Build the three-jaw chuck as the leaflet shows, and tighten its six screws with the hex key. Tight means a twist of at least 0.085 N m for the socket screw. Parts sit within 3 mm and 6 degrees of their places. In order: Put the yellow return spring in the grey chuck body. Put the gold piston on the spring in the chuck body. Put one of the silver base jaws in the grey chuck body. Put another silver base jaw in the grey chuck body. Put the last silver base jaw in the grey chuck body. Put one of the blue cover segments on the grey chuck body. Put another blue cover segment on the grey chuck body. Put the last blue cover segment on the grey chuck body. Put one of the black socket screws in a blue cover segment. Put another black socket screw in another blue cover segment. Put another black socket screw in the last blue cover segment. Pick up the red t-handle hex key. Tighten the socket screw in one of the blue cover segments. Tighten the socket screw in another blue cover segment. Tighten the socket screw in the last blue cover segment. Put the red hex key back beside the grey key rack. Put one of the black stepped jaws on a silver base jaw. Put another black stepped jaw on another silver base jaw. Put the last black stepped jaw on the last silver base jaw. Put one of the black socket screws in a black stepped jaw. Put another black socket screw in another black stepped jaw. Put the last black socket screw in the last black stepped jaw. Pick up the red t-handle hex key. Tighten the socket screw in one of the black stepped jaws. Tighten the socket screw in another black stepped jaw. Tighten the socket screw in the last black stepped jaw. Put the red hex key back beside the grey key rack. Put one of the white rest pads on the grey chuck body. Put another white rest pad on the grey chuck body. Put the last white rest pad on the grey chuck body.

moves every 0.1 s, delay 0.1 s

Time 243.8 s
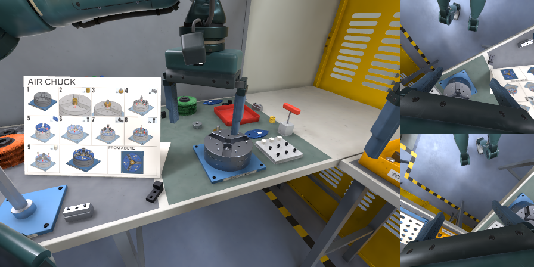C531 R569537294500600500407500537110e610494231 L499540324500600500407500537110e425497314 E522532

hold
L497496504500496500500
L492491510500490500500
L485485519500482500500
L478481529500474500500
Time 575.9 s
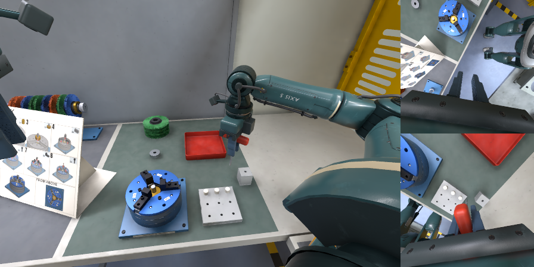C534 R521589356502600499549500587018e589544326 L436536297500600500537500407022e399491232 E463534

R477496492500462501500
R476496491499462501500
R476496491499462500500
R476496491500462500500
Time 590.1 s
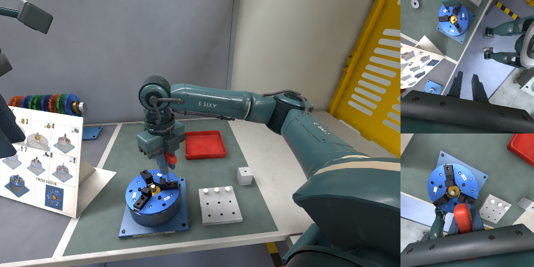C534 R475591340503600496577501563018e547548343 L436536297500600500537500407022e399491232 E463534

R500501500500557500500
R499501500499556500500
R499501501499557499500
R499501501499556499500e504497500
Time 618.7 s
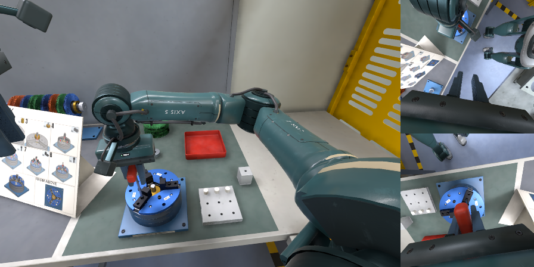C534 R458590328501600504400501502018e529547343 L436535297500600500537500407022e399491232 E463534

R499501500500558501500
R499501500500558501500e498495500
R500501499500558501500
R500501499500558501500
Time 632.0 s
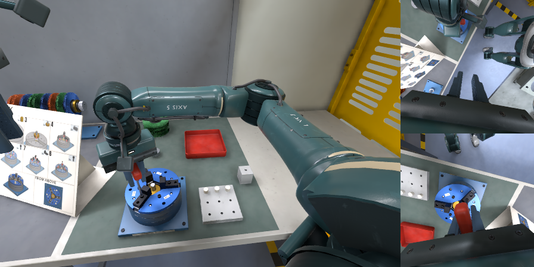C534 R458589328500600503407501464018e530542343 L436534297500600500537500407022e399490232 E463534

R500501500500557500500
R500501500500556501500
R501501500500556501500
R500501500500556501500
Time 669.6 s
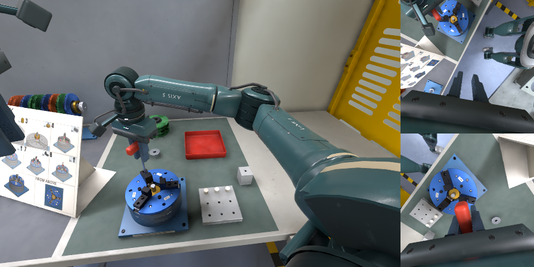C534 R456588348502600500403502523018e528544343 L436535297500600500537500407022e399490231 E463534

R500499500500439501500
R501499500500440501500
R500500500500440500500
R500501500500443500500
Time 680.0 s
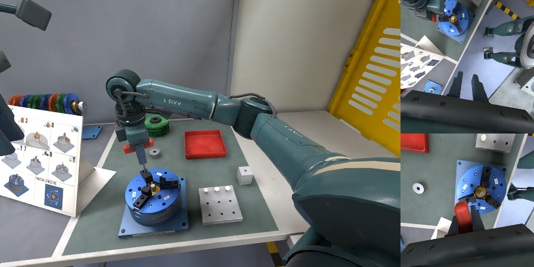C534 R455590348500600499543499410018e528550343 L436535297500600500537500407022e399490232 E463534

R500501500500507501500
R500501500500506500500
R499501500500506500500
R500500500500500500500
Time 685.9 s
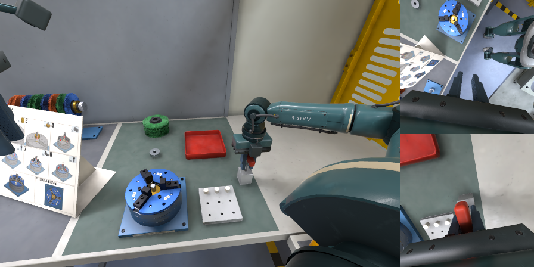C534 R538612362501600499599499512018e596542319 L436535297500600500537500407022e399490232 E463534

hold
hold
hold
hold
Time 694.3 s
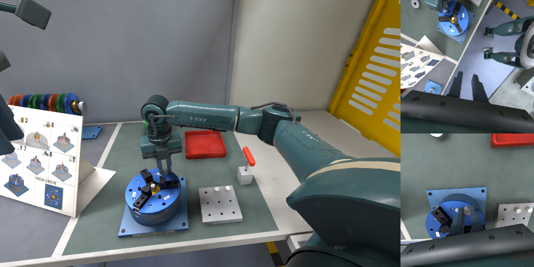C534 R470607353501600499596499528015e543555342 L436535297500600500537500407022e399490232 E463534

R500500500500500500510
hold
hold
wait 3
R500497500
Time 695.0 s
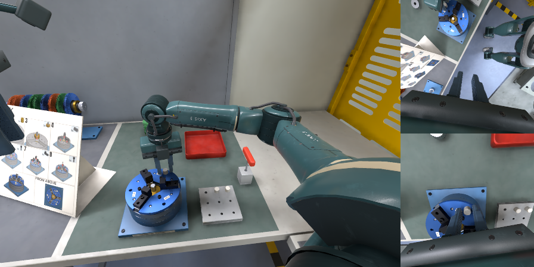C534 R470607353501600499596499528025e543555342 L436535297500600500537500407022e399490232 E463534

R500489500
R504482499
R516480497
R530485495
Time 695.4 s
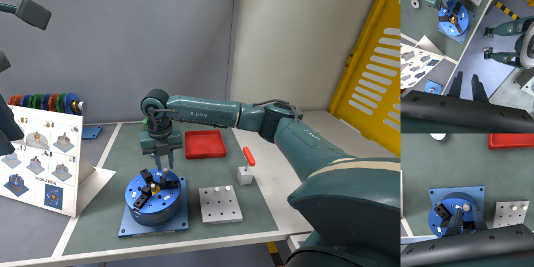C534 R471602353501600499596499528025e544554343 L436535297500600500537500407022e399490232 E463534

R546495493
R555507491
R558516490
R554521490
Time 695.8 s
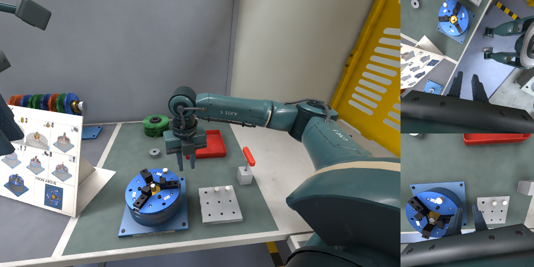C534 R493602350501600500596500528025e567552338 L436535297500600500537500407022e399490231 E463534

R547524492
R537524494
R526520496
R516513497
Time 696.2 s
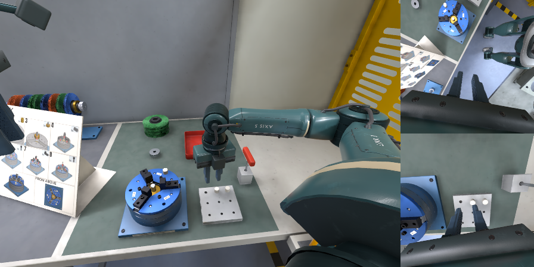C534 R510611347501600499596499528025e582550330 L436535297500600500537500407022e399490232 E463534

R507506499
R502502500
hold
R500500500
R500502501
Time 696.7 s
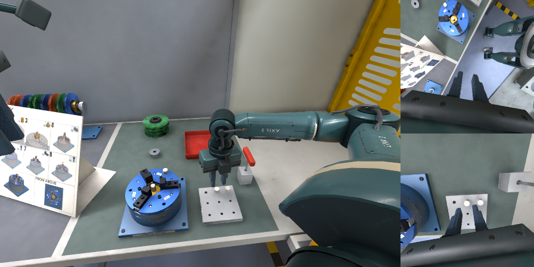C534 R512613346501600499596499528025e584550329 L436535297500600500537500407022e399490231 E463534

R500509502
R499515502501500500500
R499516502
R499515501
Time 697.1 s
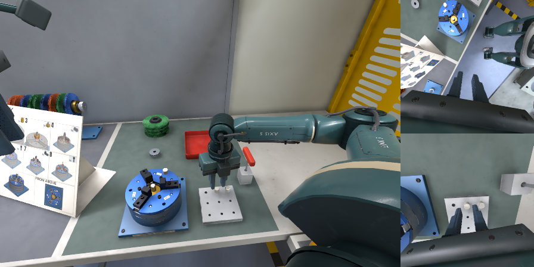C534 R511617347501600500596499528025e583551329 L436535297500600500537500407022e399490231 E463534

R500513501
R500510500
R500505500
hold
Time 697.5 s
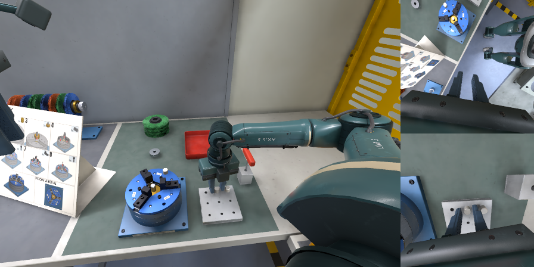C534 R511622347501600500596499528025e583553330 L436535297500600500537500407022e399490231 E463534

hold
R500500500500500500475
hold
hold
hold
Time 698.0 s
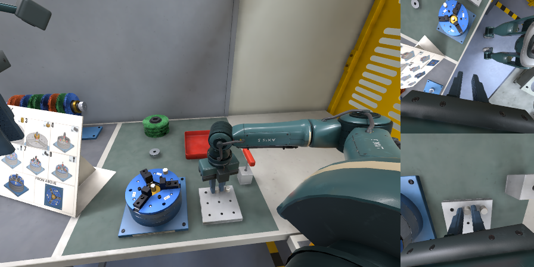C534 R511622347501600500596499528015e583553330 L436535297500600500537500407022e399490232 E463534

hold
hold
R500491500
R500481500
R495470497
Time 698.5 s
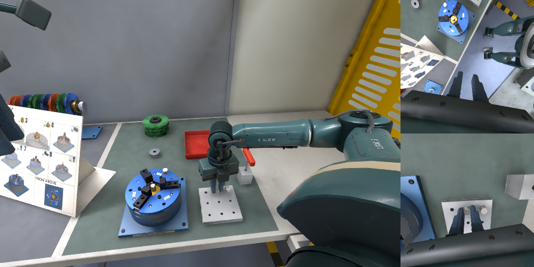C534 R511621347501600500596499528015e583552330 L436535297500600500537500407022e399490231 E463534

R486463492
R470463482
R457468474e463501521
R449473470499499499500
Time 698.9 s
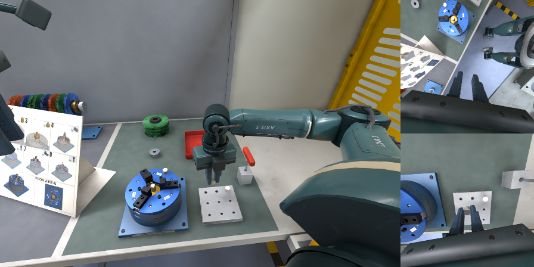C534 R505607344501600500596499528015e579551332 L436535297500600500537500407022e399490232 E463534

R446479469
R448489469
R451498471
R466508480
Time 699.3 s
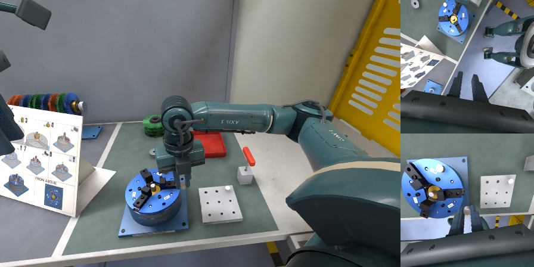C534 R483598331502600499596499528015e556553341 L436535297500600500537500407022e399490232 E463534

R481514489
R493511496
hold
hold
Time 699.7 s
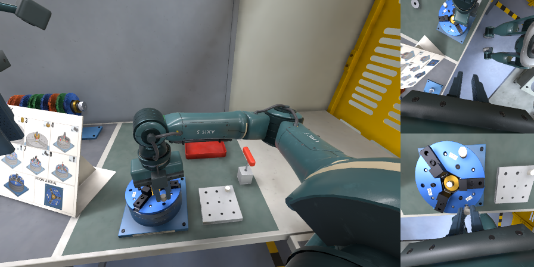C534 R473602325501600499596499528015e545556342 L436535297500600500537500407022e399490231 E463534

hold
R500502501
R500504501500500501500
R499505500
R499505500
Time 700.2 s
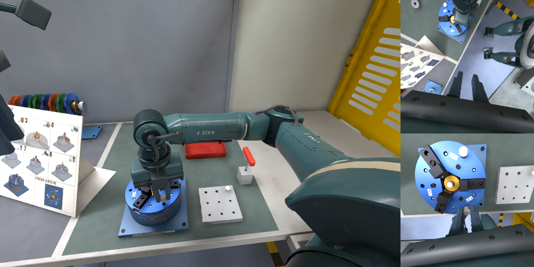C534 R473603325501600499596499528015e545557342 L436535297500600500537500407022e399490231 E463534

R499505500
R500505500
R500504500
R500504500
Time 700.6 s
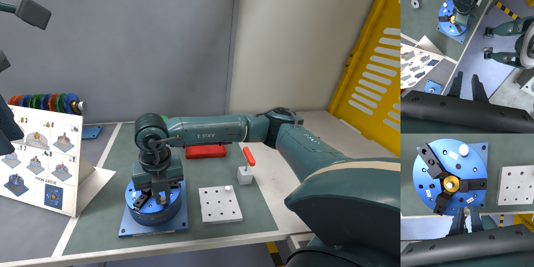C534 R473605325500600499596500528015e545557342 L436535297500600500537500407022e399490231 E463534

R500505500
R500507500
R500506500
R500507500
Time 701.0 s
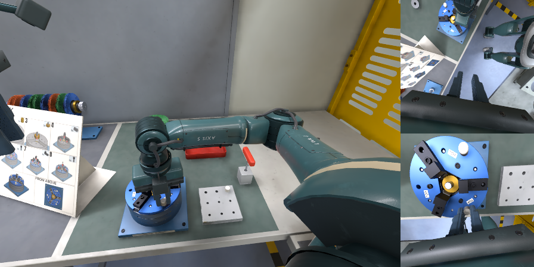C534 R473606325500600500596500528015e545558342 L436535297500600500537500407022e399490232 E463534

R500509500
R500511500
hold
R500511500
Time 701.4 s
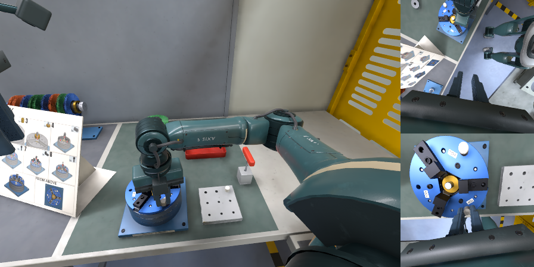C534 R472607325500600500596500528015e545558342 L436535297500600500537500407022e399490232 E463534

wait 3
R500507500
R500503500
R500499500
R500496500
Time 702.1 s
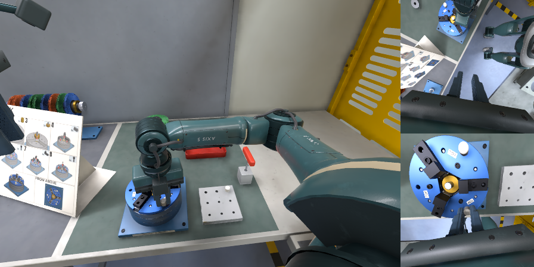C534 R473607325500600500596500528015e545558341 L436535297500600500537500407022e399490231 E463534

hold
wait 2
R500500500
hold
hold
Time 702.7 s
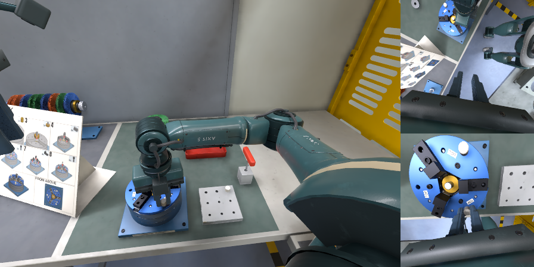C534 R473607325500600500596500528015e546558341 L436535297500600500537500407022e399490231 E463534

hold
R500500499500500500510
hold
hold
hold
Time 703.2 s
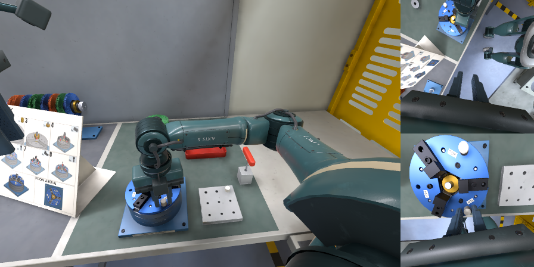C534 R473607325500600500596500528025e545558342 L436535297500600500537500407022e399490232 E463534

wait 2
R500497500
R500488501
R504480503500497500500
R514479507500492500500
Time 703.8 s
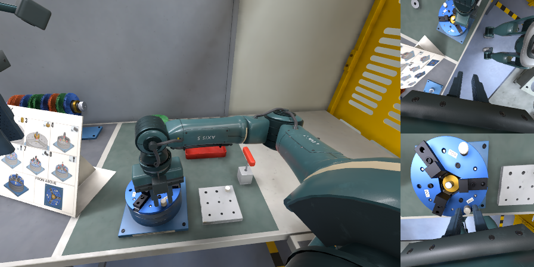C534 R473604325500600500596500529025e546557342 L436535297500600500537500407022e399490231 E463534

R528484513500485500500
R540493518500477500500
R548502522500472500500
R552508524500469500500
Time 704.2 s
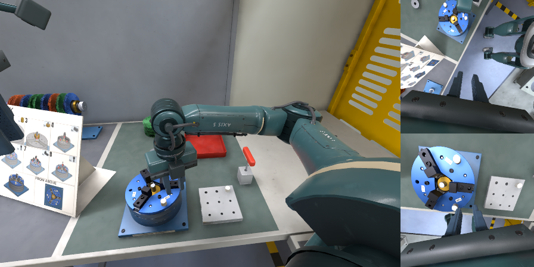C534 R483598330500600500588500548025e557553341 L436535297500600500537500407022e399490231 E463534

R551512524500469500500
R549516523500469499500
R547520522500469499500
R542522520500472500500
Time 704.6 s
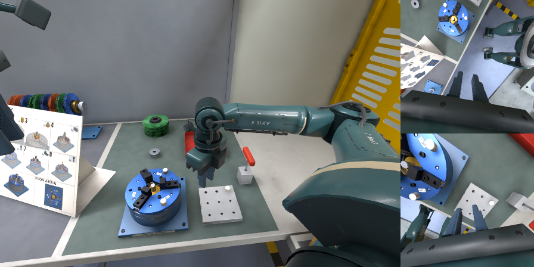C534 R507604341501600499554500584025e583549330 L436535297500600500537500407022e399490231 E463534

R534521516500476500500
R525517512501482500500
R515511508501489500500
R507505504500495499500
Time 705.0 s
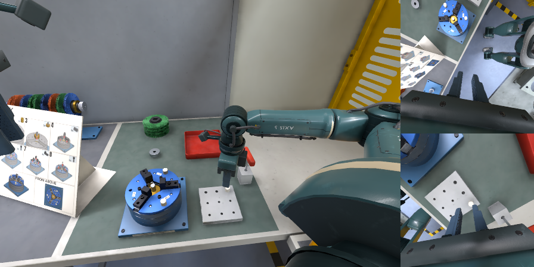C534 R520612347500600500526500597025e591546324 L436535297500600500537500407022e399490231 E463534

R502501501
R500500500500500500500
hold
hold
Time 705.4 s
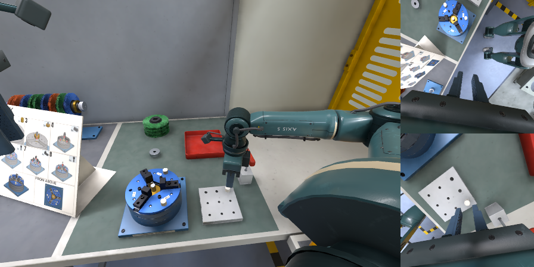C534 R521613348501600499523500597025e591546324 L436535297500600500537500407022e399490231 E463534

R498507500
R497513501
R497517501
R498516501
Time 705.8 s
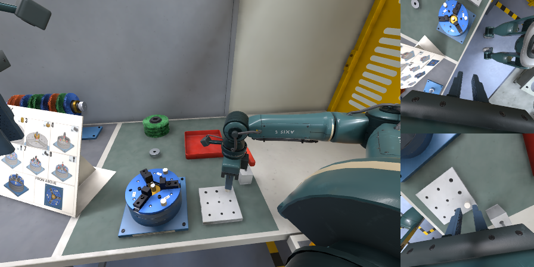C534 R521616348501600499523500597025e590547324 L436535297500600500537500407022e399490231 E463534

R499514501
R500511500
R500506500
hold
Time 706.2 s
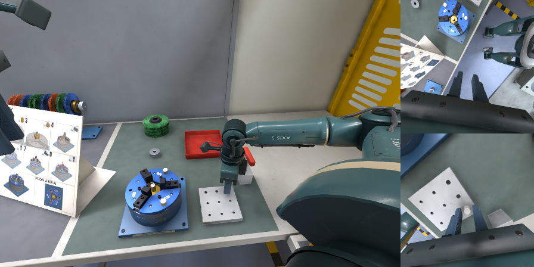C534 R520622348501600499523500597025e589549325 L436535297500600500537500407022e399490231 E463534

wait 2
R500500500500500501475
hold
R500500500500500500500
hold
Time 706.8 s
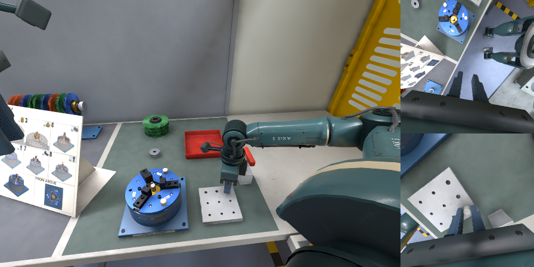C534 R520622348500600500523500597016e589549325 L436535297500600500537500407022e399490232 E463534

hold
hold
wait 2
R500491500
R500481499
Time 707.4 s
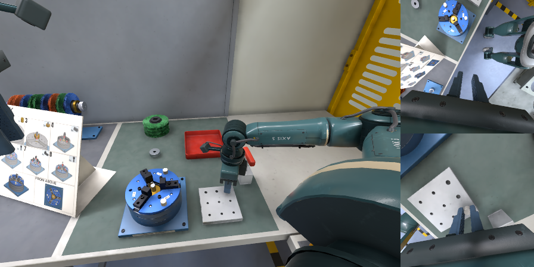C534 R520622348500600499523500597015e589549325 L436535297500600500537500407022e399490232 E463534

R499470499
R497462499
R492452499
R484448497
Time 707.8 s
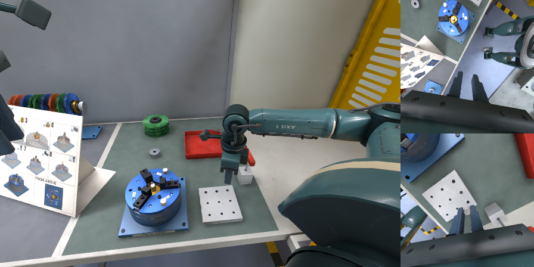C534 R518605348500600500524500597015e590546325 L436535297500600500537500407022e399490232 E463534

R469455494e475500520
R455466492e460502528
R445478492
R441487491
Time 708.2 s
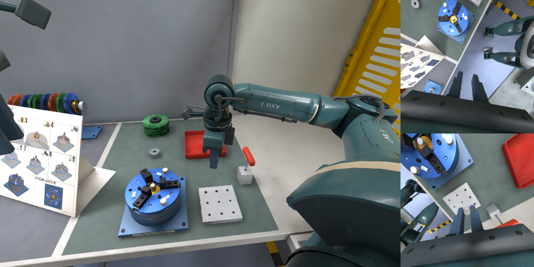C534 R505590346500600499524500597015e581546332 L436535297500600500537500407022e399490232 E463534

R439494490
R439498490
R439500490
R438501490
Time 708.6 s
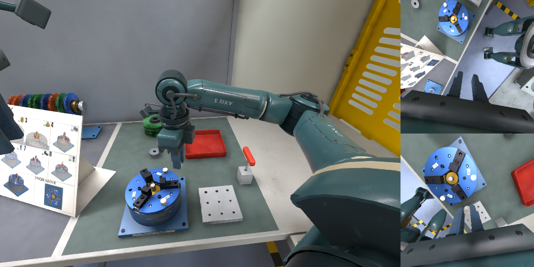C534 R479588341501600499524501597015e555548342 L436535297500600500537500407022e399490231 E463534

R439504490
R441510491
R452519493
R464528495
